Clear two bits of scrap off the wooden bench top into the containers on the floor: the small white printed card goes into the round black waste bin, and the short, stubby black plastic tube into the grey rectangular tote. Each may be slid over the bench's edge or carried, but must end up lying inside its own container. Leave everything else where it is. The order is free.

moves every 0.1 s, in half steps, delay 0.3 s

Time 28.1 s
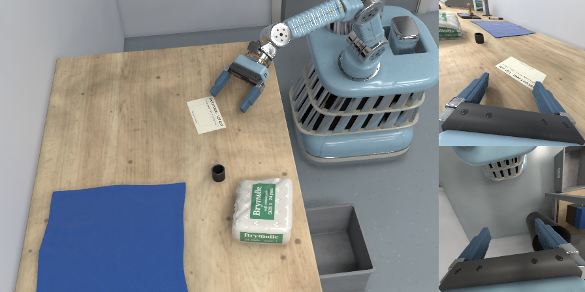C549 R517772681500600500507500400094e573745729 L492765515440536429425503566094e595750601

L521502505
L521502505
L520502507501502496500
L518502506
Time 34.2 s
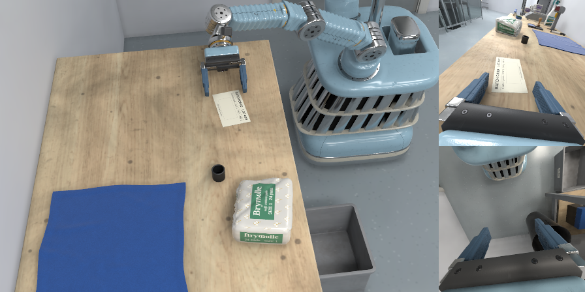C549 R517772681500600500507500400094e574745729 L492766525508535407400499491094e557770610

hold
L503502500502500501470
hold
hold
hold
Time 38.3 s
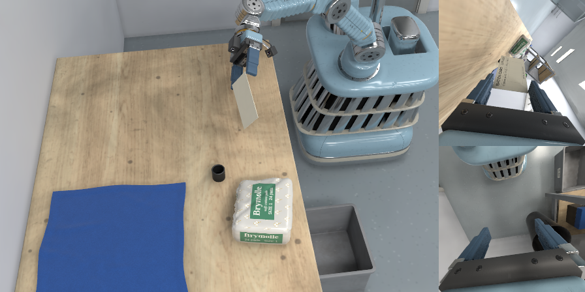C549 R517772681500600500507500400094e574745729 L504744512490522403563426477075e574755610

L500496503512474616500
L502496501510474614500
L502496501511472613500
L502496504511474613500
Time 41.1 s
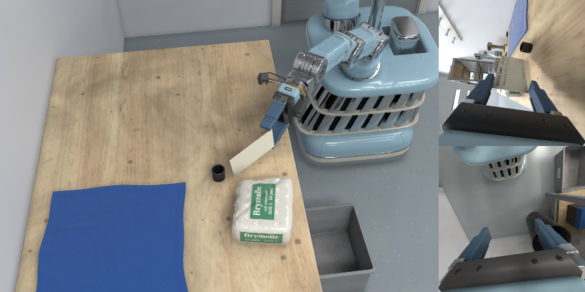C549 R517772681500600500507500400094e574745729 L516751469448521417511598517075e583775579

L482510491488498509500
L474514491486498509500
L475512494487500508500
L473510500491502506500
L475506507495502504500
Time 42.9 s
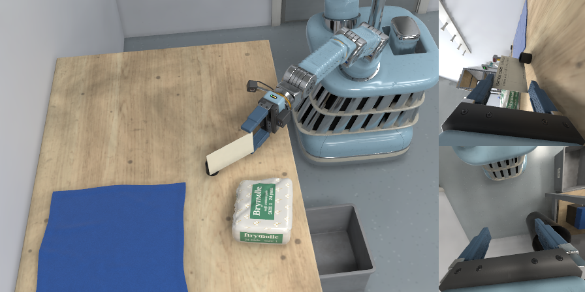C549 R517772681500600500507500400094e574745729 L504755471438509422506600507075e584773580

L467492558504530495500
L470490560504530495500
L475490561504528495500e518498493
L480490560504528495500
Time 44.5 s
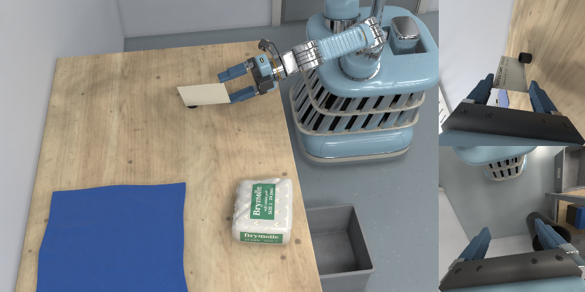C549 R517772681500600500507500400094e574745729 L491751515405526480525597505075e598765581

L517496555501510498500
L514496548500508497500
L510496530
hold
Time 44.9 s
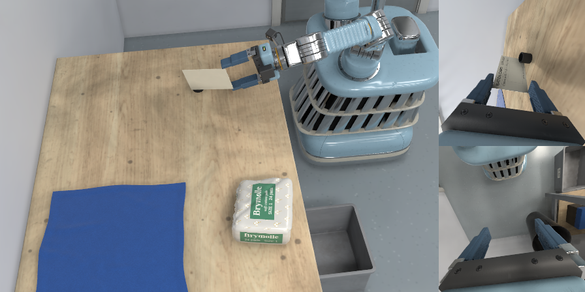C549 R517772681500600500507500400094e574745729 L493751527405529493529596502075e604760584

L503496502
hold
hold
L515472493
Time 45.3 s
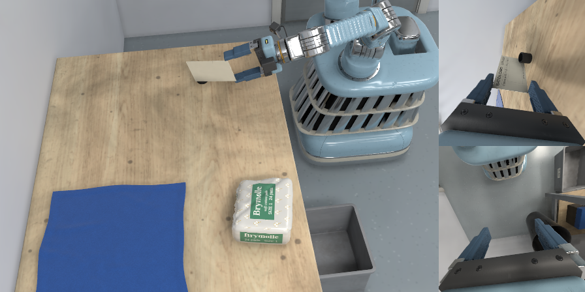C549 R517772681500600500507500400094e573745729 L495750533405530496530595501075e607756587

L524450491499502502500
L509434519494504501500
L477434558490504500500
L453444590487506498500
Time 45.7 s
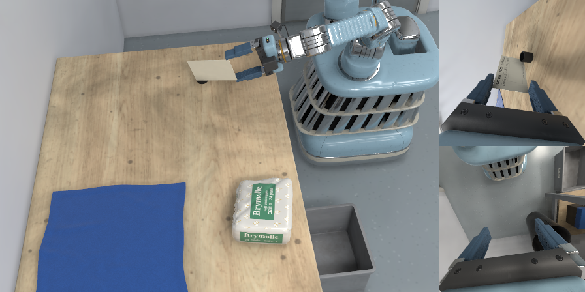C549 R517772681500600500507500400094e574745729 L496748532405530496530595501075e607756587

L448462601487506498500
L447480605485508497500
L448492608485508497500
L448506608485508494500
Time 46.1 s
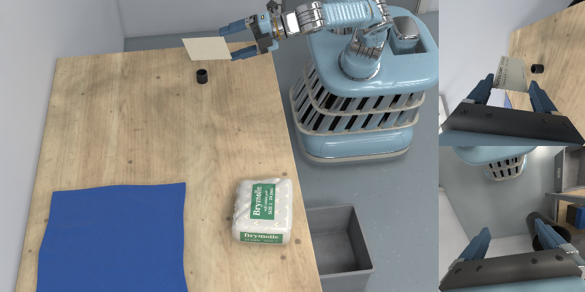C549 R517772681500600500507500400094e574745729 L491737544405531498531595494075e603755590

L448516608484510491500
L448530604486510489500e480498513
L450540602486510489500
L452552596484510488500
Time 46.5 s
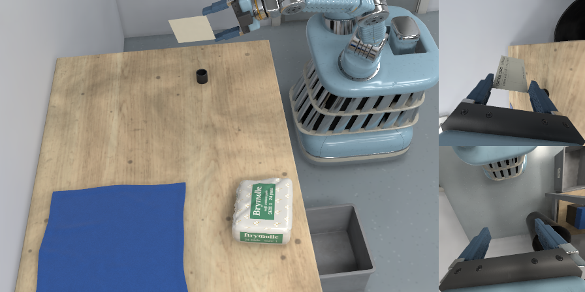C549 R517772681500600500507500400094e574745729 L480737565406534499534592482075e601750597

L454562593482510487500
L455574581483508485500
L457582572483508485500
L458590561483508485500
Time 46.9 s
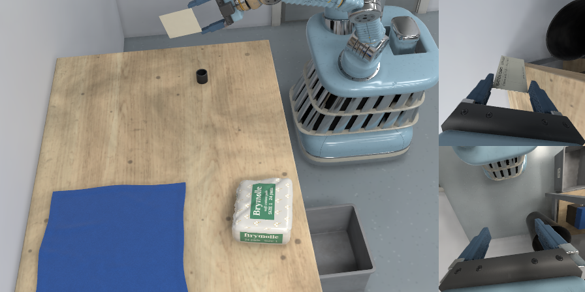C549 R517772681500600500507500400094e574745729 L468748586410543502540586468075e595750601

L461596553482508487500
L462602544483508485500
L465606537483506485500e455524497
L466610529483506485500
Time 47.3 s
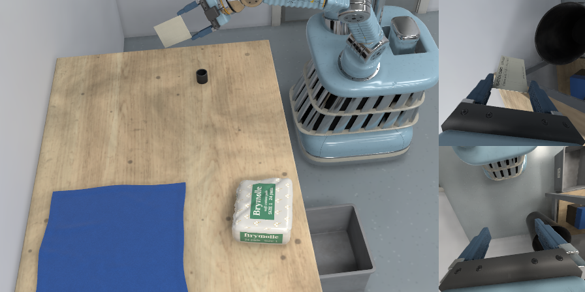C549 R517772681500600500507500400094e574745729 L460764598414551501546578458075e590751602

L468612523485506487500
L471610519485506487500
L472612514485506487500
L473612513485506487500
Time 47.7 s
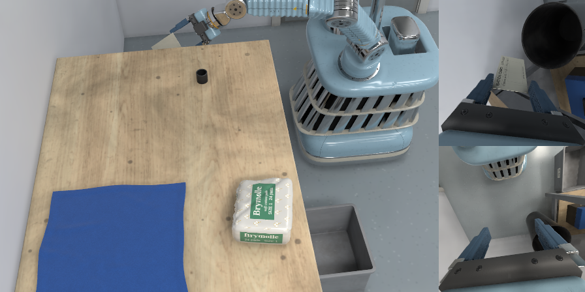C549 R517772681500600500507500400094e574745729 L453786605420559499551568447075e581755602

L474612508485504487500
L475614507485506487500
L476614505485506487500e445548504
L479614505487506488500e444552506
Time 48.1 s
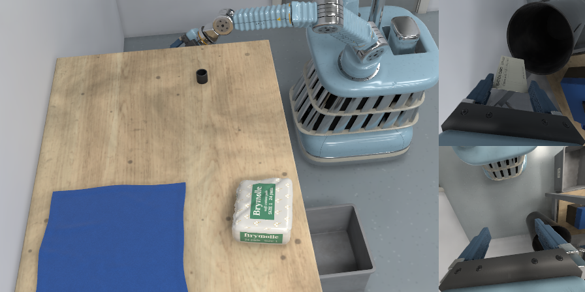C549 R517772681500600500507500400094e574745729 L446813607426567495555555437075e569763603

L479614505487504488500e446556510
L479614505487506488500
L480614503487506488500
L482614501488506489500
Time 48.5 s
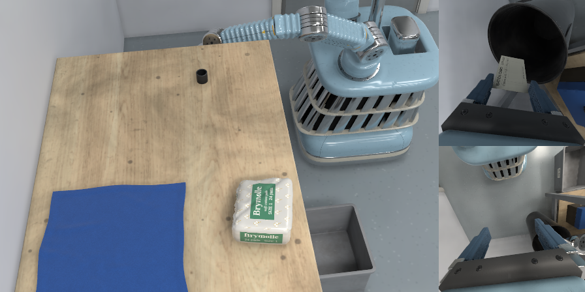C549 R517772681500600500507500400094e574745729 L441837608433573491557544430075e558773605

L482608501488506489500
L486588502490506490500
L492564501493504492500
L497532500
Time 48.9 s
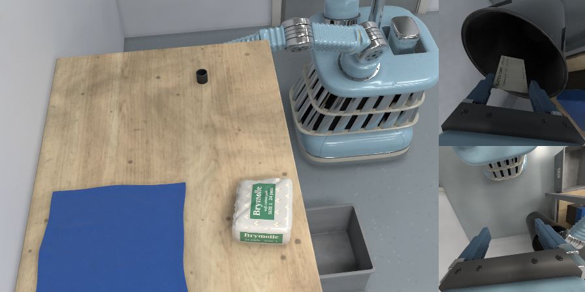C549 R517772681500600500507500400094e574745729 L437858608438578488557534425075e550782607

hold
hold
hold
L502496501500500500519
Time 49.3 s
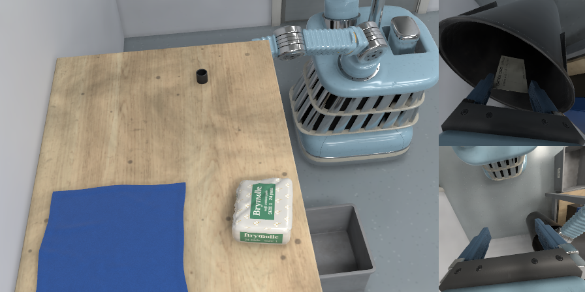C549 R517772681500600500507500400094e574745729 L436870608441580486557529423075e544792610

hold
hold
hold
hold
hold
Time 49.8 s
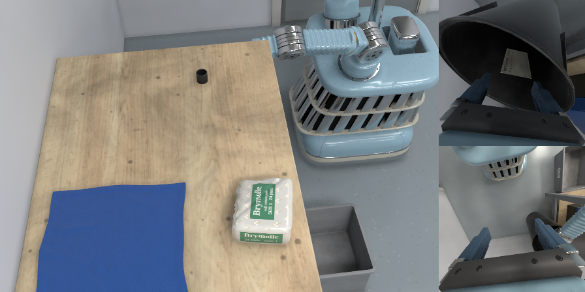C549 R517772681500600500507500400094e574745729 L436870608441580486557529423094e544792610

hold
hold
L500496500
hold
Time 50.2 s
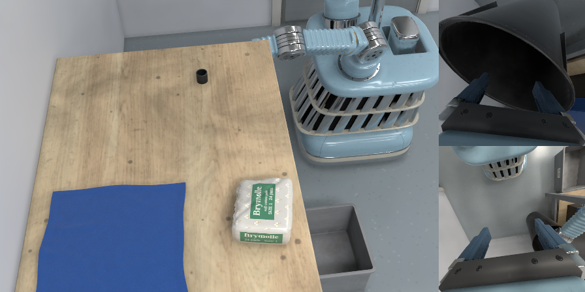C549 R517772681500600500507500400094e574745729 L436870608441580486557529423094e544792610

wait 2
L506468502497500500476
L513438502494500501500
L519404504493500502500e527444497
L524390505492500501500e532440497
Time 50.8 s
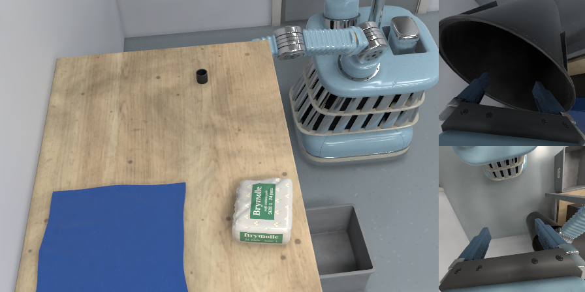C549 R517772681500600500507500400094e574745729 L436868608441580486557528423087e544791610

L525380503492500501500
L526378505492502501500
L528378503492502501500
L529378504490500500500
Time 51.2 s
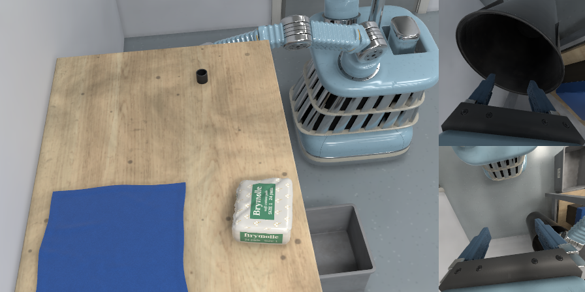C549 R517772681500600500507500400094e574745729 L439851609440578482556525421070e549781609

L530378503490500500500
L532378501492500501500
L531378498492500501500
L531380498492500501500
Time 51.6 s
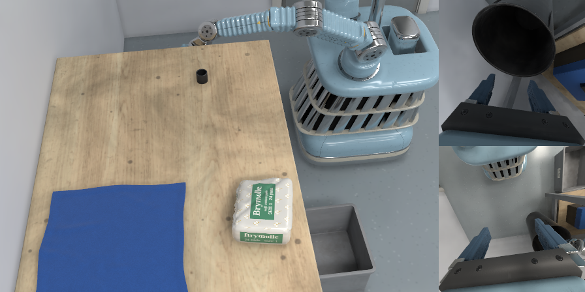C549 R517772681500600500507500400094e574745729 L445824609439576477555520419070e559766611

L532380497490500503500e532472507
L536382495489500502500e531474505
L537382490489500502500
L538382489492500501500
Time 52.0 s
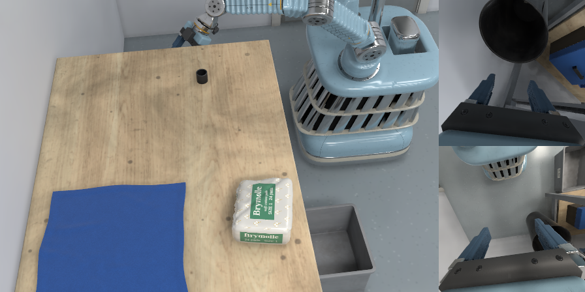C549 R517772681500600500507500400094e574745729 L451804609439574474555517418070e566760612

L540386480492500501500
L543388472490500503500
L545394459489500502500
L549404444489498502500
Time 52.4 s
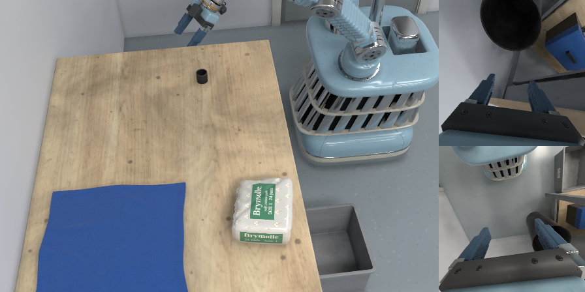C549 R517772681500600500507500400094e574745729 L458781606438572469555512417070e572754614

L549422424490498503500
L548440408492498501500
L546460394492498501500
L538478391492498501500
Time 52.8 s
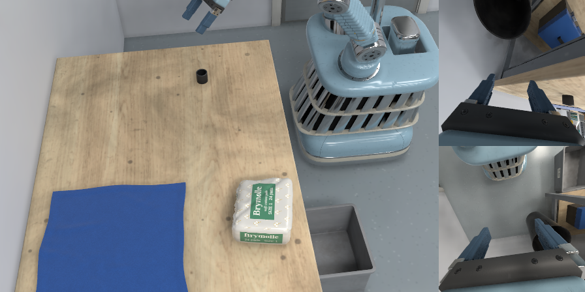C549 R517772681500600500507500400094e574745729 L468759595436568464555506417070e580750614

L536492385494496501500
L530500385494496501500
L524508383
L519514390494498501500
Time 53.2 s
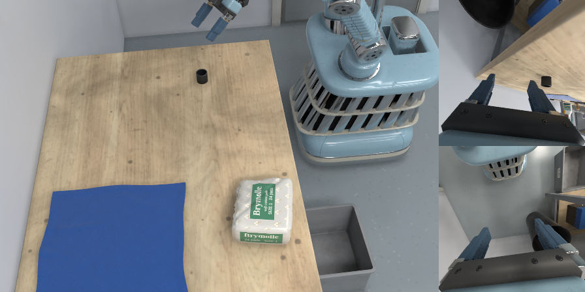C549 R517772681500600500507500400094e574745729 L475754576436566460555503417070e584749610

L512516410
L508512436
L503504465e490518483
L503500490e496510489
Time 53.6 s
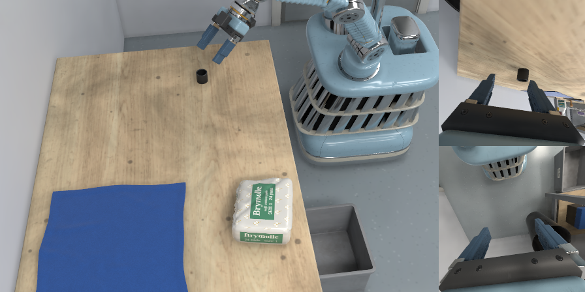C549 R517772681500600500507500400094e574745729 L480757553437565457557501418070e585752604

hold
hold
hold
hold
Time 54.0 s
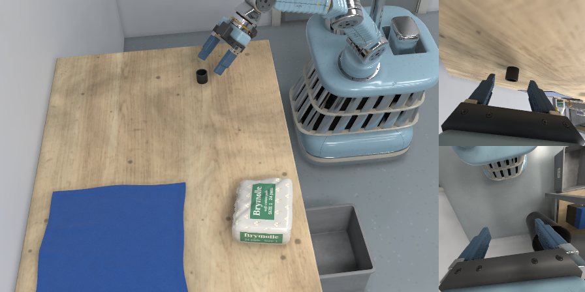C549 R517772681500600500507500400094e574745729 L480759546437565457557500418070e584755600

hold
hold
L502496504
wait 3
L488508493
L476522485
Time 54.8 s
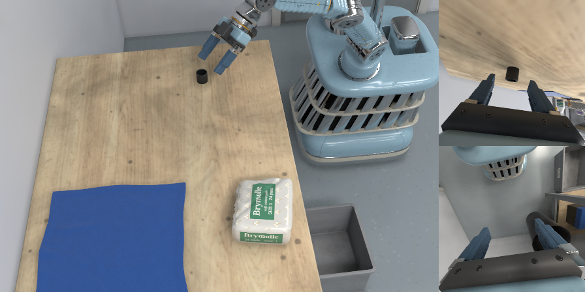C549 R517772681500600500507500400094e574745729 L480759546437565457557500418070e584754600

L470530480
L474524481
L486512489
L495504496
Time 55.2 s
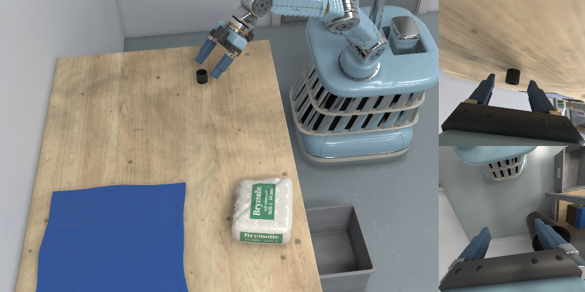C549 R517772681500600500507500400094e574745729 L476763544437565457557500418070e580758599

L502496501498500499500
hold
hold
hold
